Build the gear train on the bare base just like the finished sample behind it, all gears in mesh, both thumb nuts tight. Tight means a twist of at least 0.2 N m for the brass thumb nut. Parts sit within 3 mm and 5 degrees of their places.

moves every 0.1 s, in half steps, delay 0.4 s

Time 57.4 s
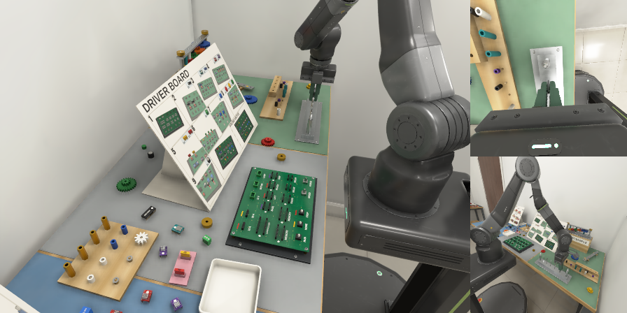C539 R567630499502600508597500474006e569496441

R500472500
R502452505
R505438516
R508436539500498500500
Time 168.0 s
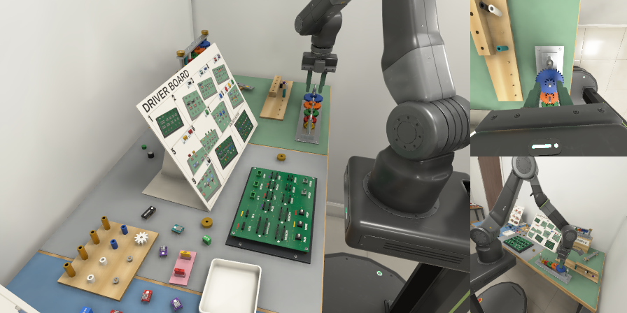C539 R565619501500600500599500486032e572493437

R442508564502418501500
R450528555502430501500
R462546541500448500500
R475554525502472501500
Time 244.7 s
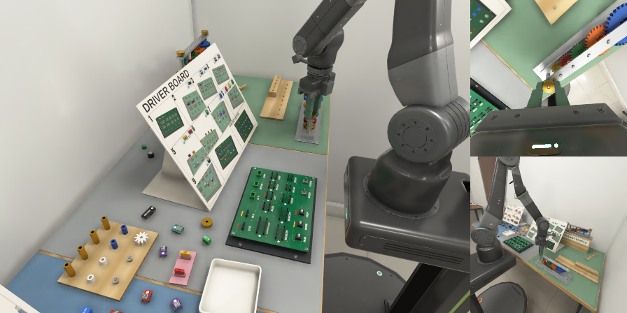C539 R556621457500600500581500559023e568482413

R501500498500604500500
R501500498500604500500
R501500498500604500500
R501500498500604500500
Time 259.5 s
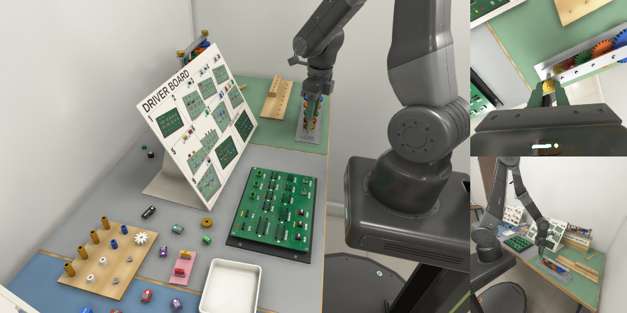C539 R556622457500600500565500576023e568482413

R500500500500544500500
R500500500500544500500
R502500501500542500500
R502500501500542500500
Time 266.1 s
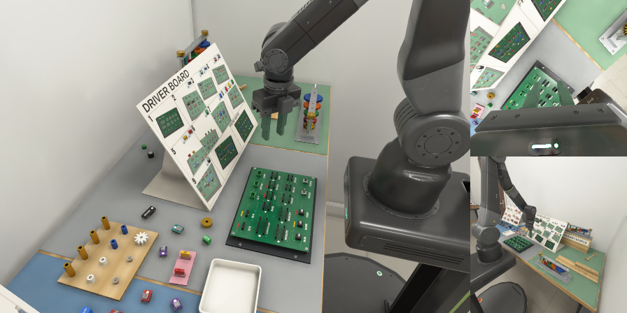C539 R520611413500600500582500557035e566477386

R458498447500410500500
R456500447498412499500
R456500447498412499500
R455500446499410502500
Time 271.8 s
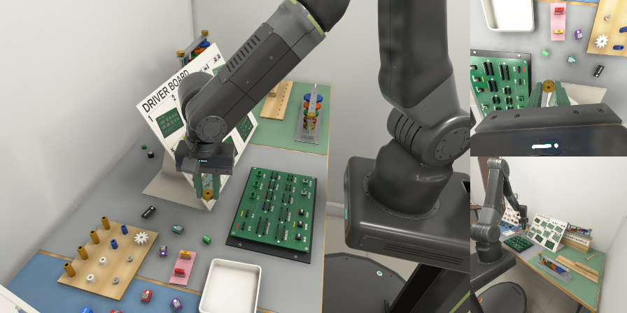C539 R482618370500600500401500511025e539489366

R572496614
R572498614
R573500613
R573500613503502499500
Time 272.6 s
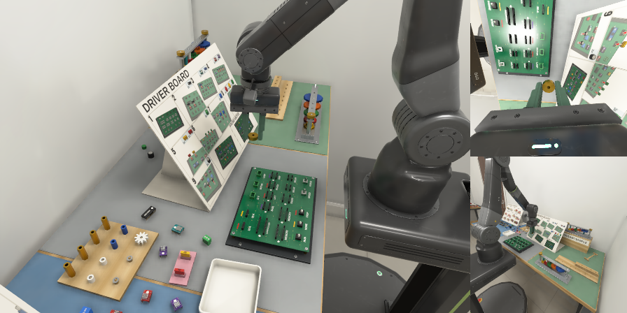C539 R510610414500600499401500511025e559479386

R571502612
R573500613
R572500614
R572500614
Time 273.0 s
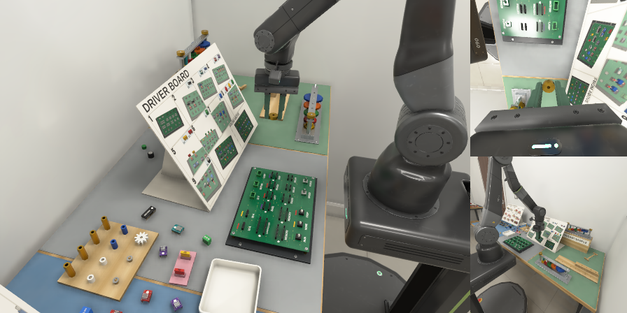C539 R527610441500600499401500512025e565479398

R570500614
R570500614
R570500614
R569502608
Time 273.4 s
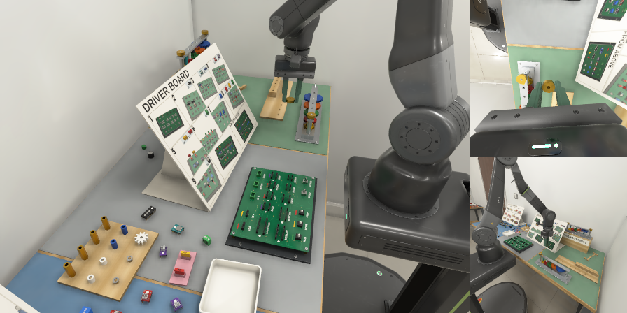C539 R542610466500600499401500512025e567481411

R563502601
R556504590501502498500
R547508576
R540512561
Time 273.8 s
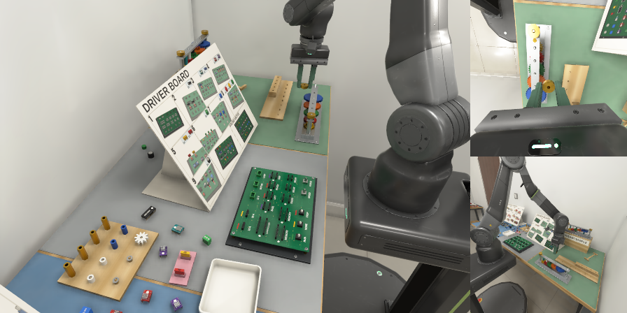C539 R557610490500600499401500512025e571486425

R530516546
R519518531502500501500
R511520517
R506516506
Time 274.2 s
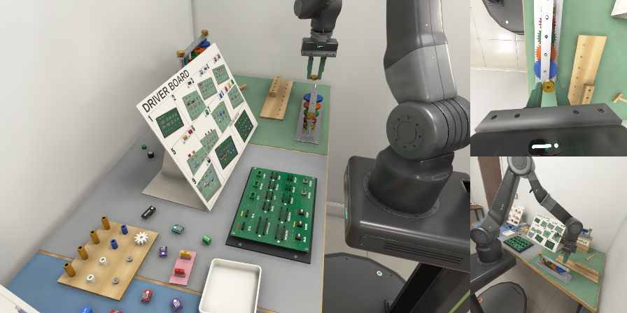C539 R567612505501600499401501512025e573491435

R502510501
R499506497
R499502497
hold
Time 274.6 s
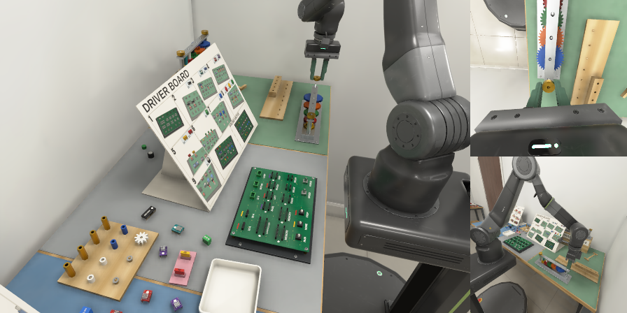C539 R571616511500600500401500512025e574495442

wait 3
R497498496
hold
R500498496
hold
hold
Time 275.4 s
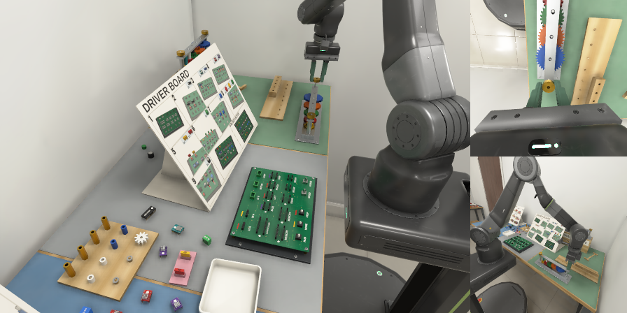C539 R571617511500600500401500512025e574496443

hold
R500500500
R500502500
R499506497
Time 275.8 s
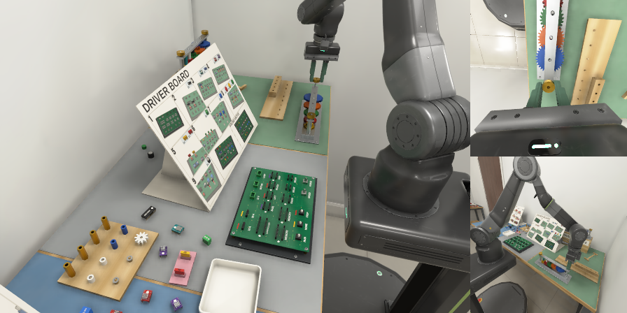C539 R570617511500600500401500512025e574496442

R499508497
R501510498
R501510498
R501510498
R501510498
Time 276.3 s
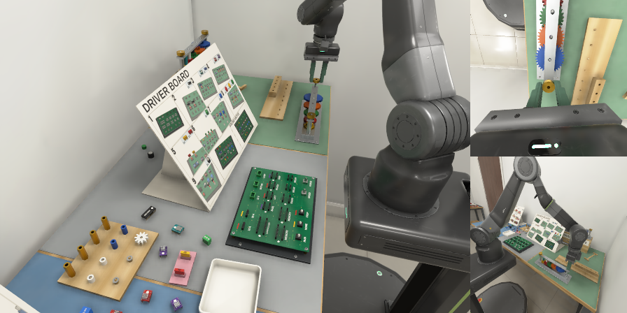C539 R570618511500600500401500512025e574496443

hold
hold
R501502498500542500500
R501502498500586500500
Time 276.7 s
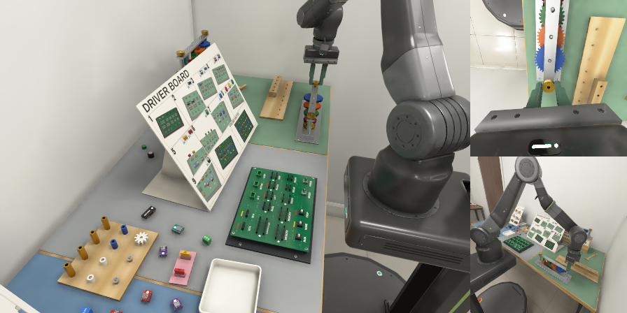C539 R570621511500600500401500512025e573498445

R501502498500604500500
R501502498500606500500
R501502498500606500500
R502500496500604500500
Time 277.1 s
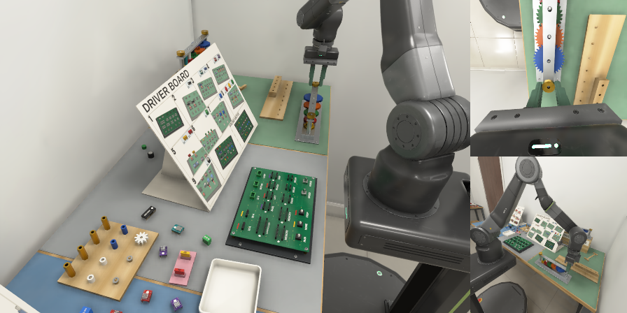C539 R570621511500600500406500533025e573498445

R502500496500604500500
R502500496500606500500
R502500496500606500500
R499500497500604500500
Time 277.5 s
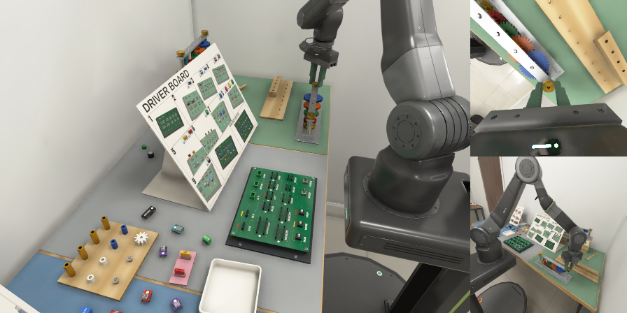C539 R570621511500600500456500590025e574498445

R499500497500604500500
R499500497500604500500
R501500498500604500500
R501500498500604500500
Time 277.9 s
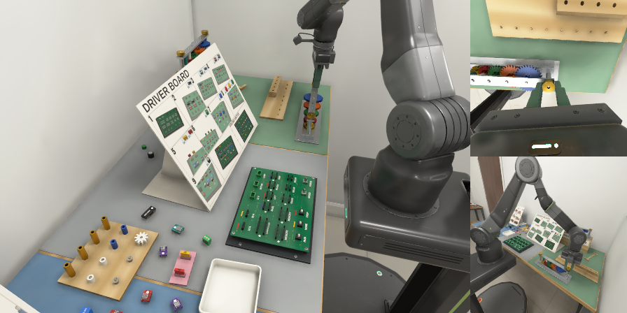C539 R570621511500600500532500595025e574497444

R501500498500604500500
R501500498500604500500
R501500498500604500500
R501500498500604500500
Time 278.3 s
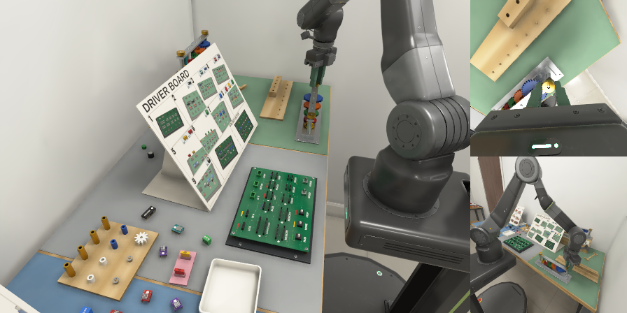C539 R570621511500600500589500545025e574497444

R500500500500604500500
R500500500500604500500
R500500500500604500500
R501500498500604500500
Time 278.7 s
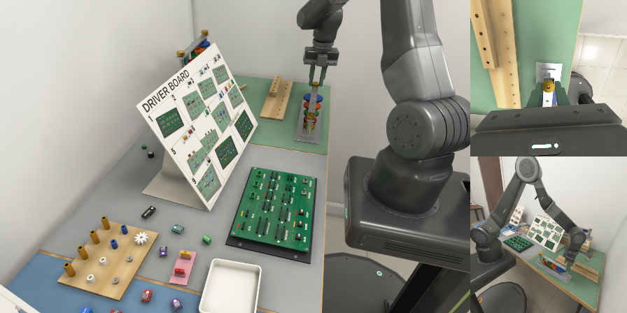C539 R570621511500600500595500470025e573497444

R501500498502604501500
R503500499500604500500
R503500499500604500500
R503500499500604500500
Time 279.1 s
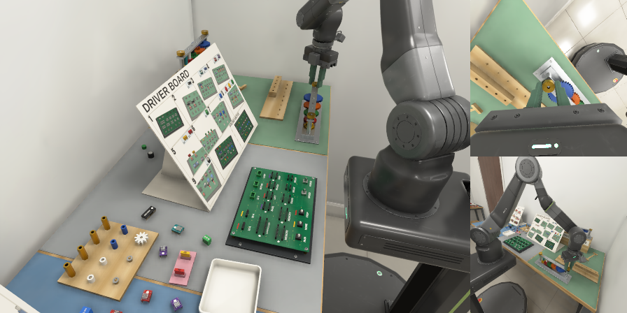C539 R570621511500600500547500412025e573498444

R503500499500604500500
R503500499501596498510
R503500499501560498500
R501500498500522500500
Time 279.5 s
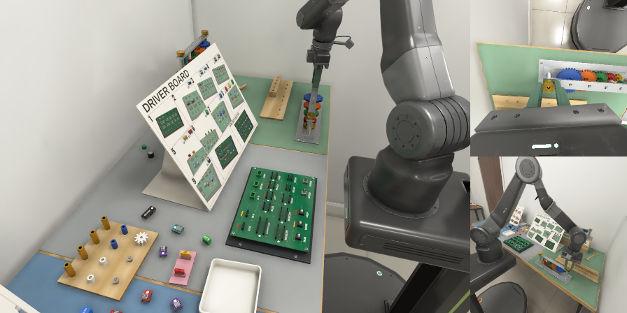C539 R570621511500600500472500404025e573498445

hold
hold
hold
hold
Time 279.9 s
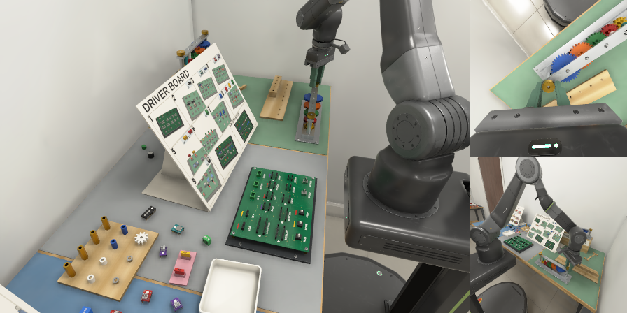C539 R570621511500600500426500433025e573498445

R501498498
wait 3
R499498497500456500500
R499498497500414500500
R501498498500398500500
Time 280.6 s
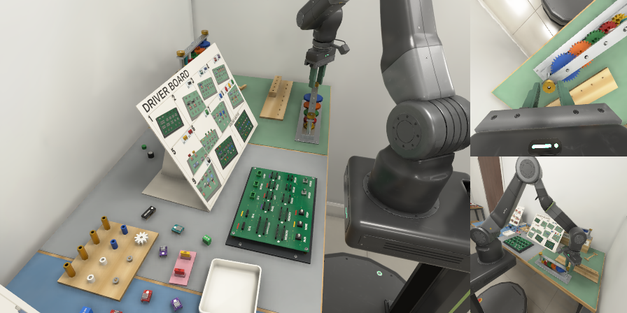C539 R570621511500600500425500434035e573498445

R501498498502396501500
R502500496502396501500
R500500496500396500500
R501498498500396500500
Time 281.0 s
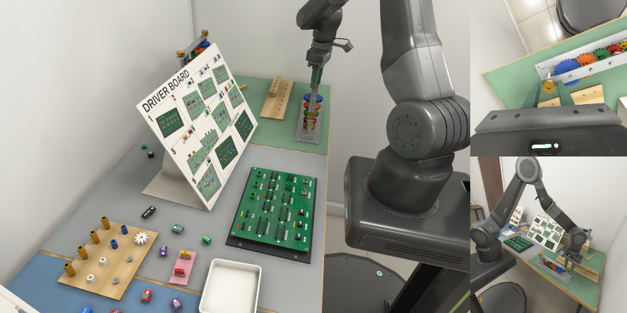C539 R570621511500600500457500410035e573498445

R501498498500396500500
R501498498500396500500
R499498497500396500500
R499498497500396500500
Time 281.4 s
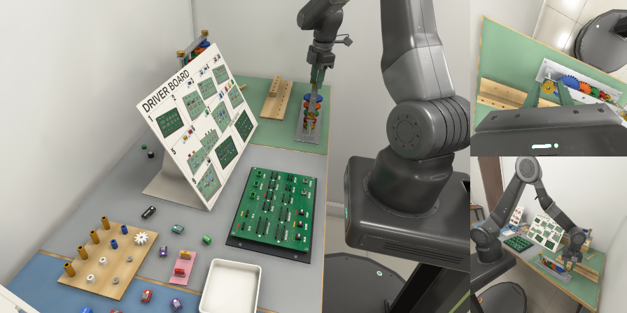C539 R570621511500600500542500409035e573498444

R501498498500396500500
R501498498500396500500
R501500498500396500500
R499500497500396500500
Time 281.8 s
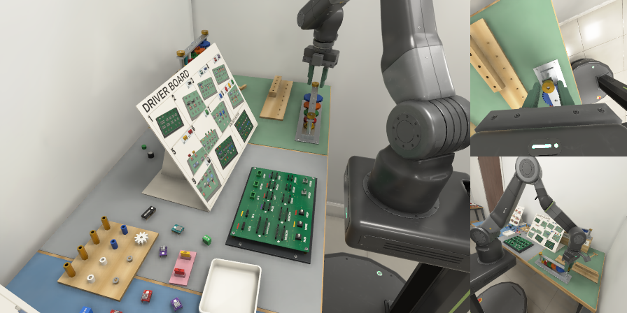C539 R570621511499600500590501456035e574498444

R499498497500396500500
R501498498500396500500
R501498498502396501500
R501500498502398501500
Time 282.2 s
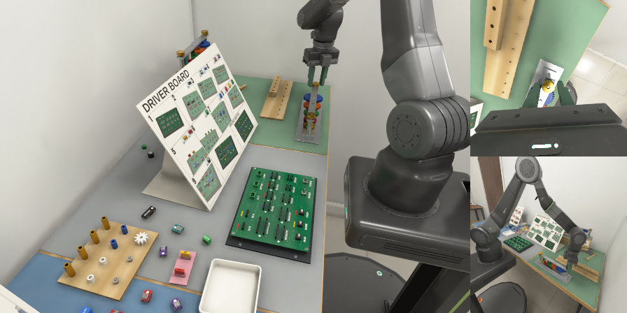C539 R570621511500600499591501541035e574498445

R501498498501398498500
R501498498501396498500
R499498497500396500500
R501500498500396500500
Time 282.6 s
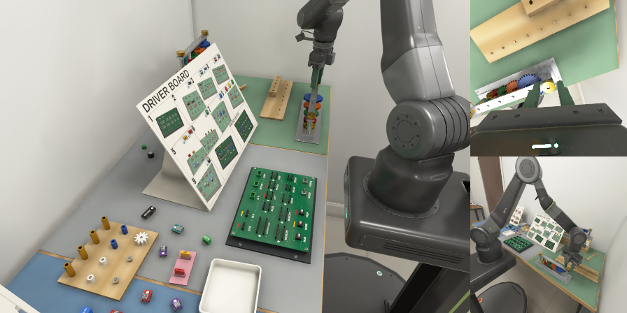C539 R570621511499600500545501589035e574498445

R500500500500396500500
R499498497500396500500
R499498497500396500500
R501498498500396500500
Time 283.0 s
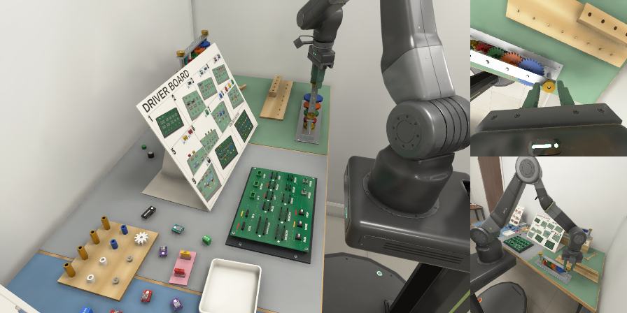C539 R570621511500600500470500595035e573498445

R501498498500404500500
R501498498500440500500
R501500498502478501500
hold
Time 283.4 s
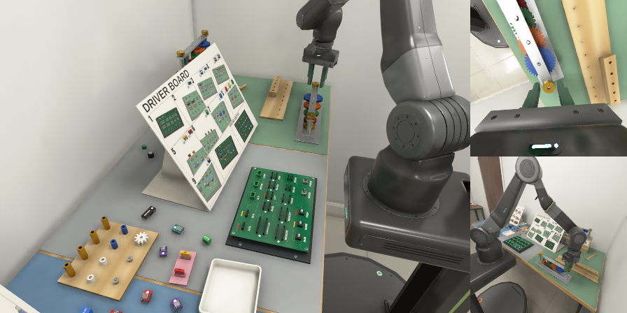C539 R570621511501600500412501547035e573498445

R501498498500500500465
hold
hold
hold
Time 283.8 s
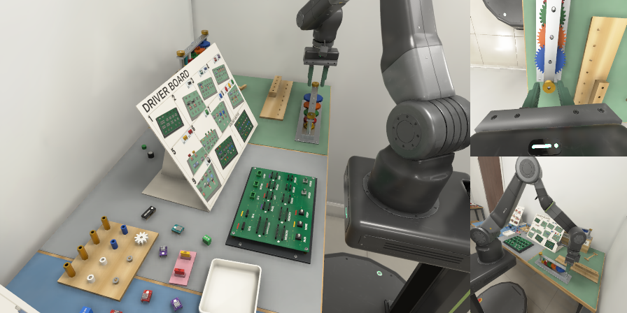C539 R570621511500600500401500512035e573498444

hold
hold
hold
hold
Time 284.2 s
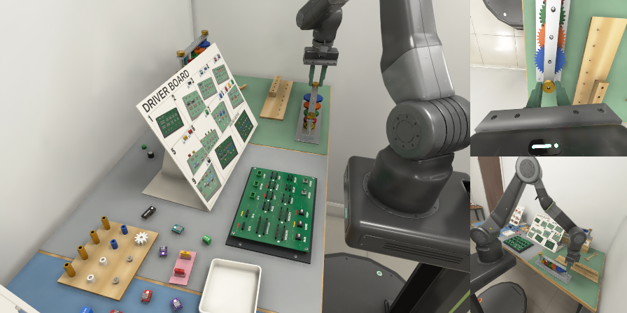C539 R570621511500600500401500512025e573498444

R501498498500544500500
R501498498500586500500
R501498498500602500500
R501498498500604500500
R501498498500604500500
R501498498500604500500
R501498498500604500500
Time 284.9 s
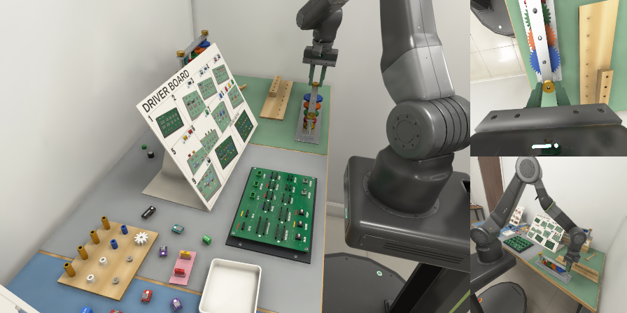C539 R570621511500600500414500550025e573498445

R501498498500604500500
R501498498500604500500
R501498498500604500500
R501498498500604500500
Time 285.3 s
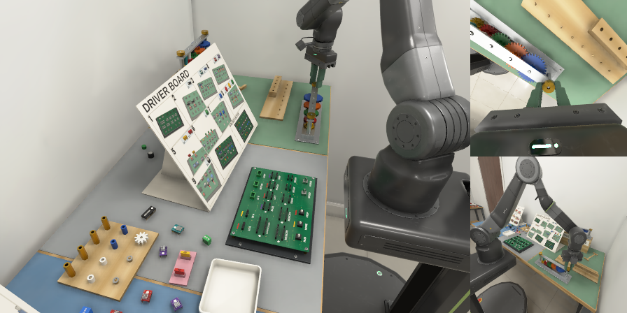C539 R570621511500600500474501596025e573498445

R501498498500604500500
R501498498500604500500
R501498498500604500500
R501498498500604500500
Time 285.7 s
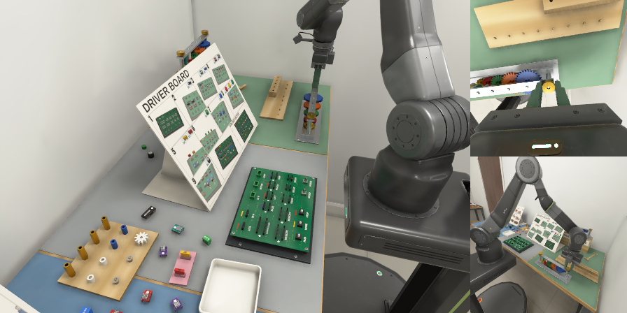C539 R570621511500600499540501592025e573498445

R501498498500604500500
R501498498500604500500
R501498498500604500500
R501498498500604500500
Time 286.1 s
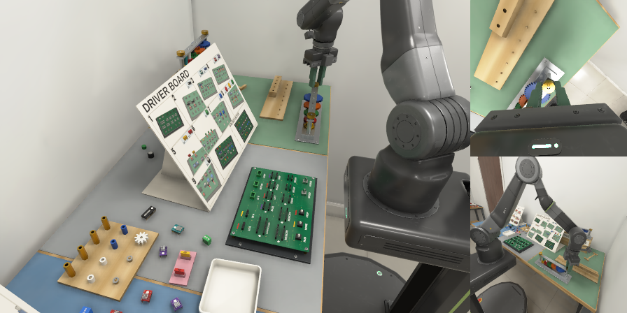C539 R570621511500600500596501528025e573498445

R501498498500604500500
R501498498500604500500
R501498498500604500500
R501498498500604500500
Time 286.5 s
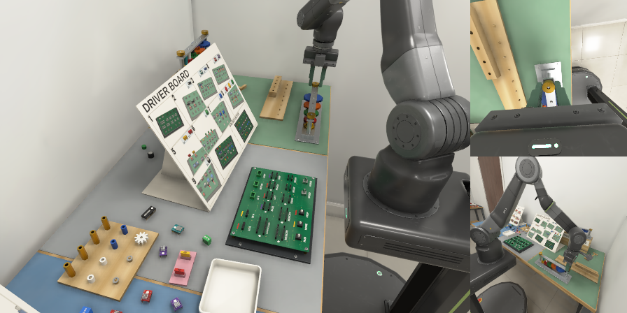C539 R570621511499600500588500453025e574498445

R501498498500604500500
R501498498500604500500
R501498498500604500500
R501498498500604500500
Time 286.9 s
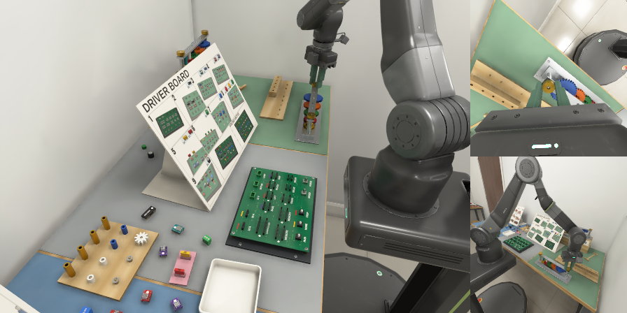C539 R570621511500600500529500404025e573498444

R501498498500598500510
R501498498500562500500
hold
hold
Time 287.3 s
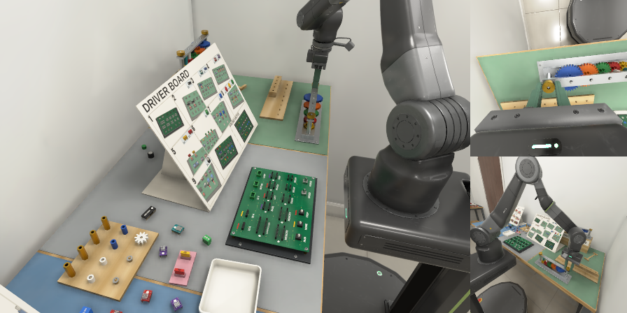C539 R570621511500600500454500411025e573498444

hold
hold
hold
hold
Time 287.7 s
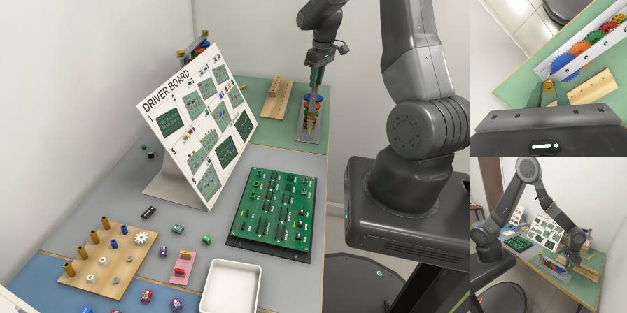C539 R570621511500600500425500434026e573498444

R501498498500458500500
R501498498500414500500
R501498498500398500500
R499498497500396500500
R499498497500396500500
R499498497500396500500
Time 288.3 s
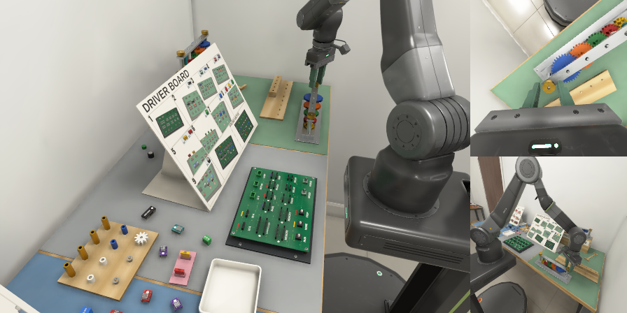C539 R570621511500600500441500419035e573498445

R501500498500396500500
R501500498500396500500
R501498498500396500500
R501498498500396500500
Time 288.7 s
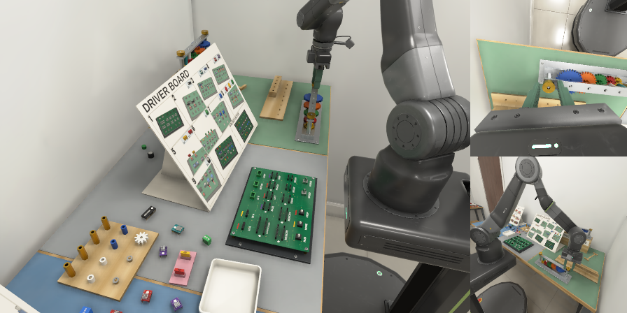C539 R570621511500600500514500401035e573498444

R501498498500396500500
R499498497500396500500
R499498497500396500500
R501500498500396500500
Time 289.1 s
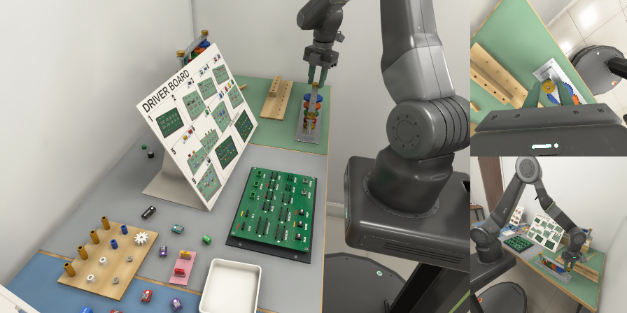C539 R570621511500600500580500439035e573498444

R501500498500396500500
R501498498500396500500
R499498497500396500500
R499498497500396500500
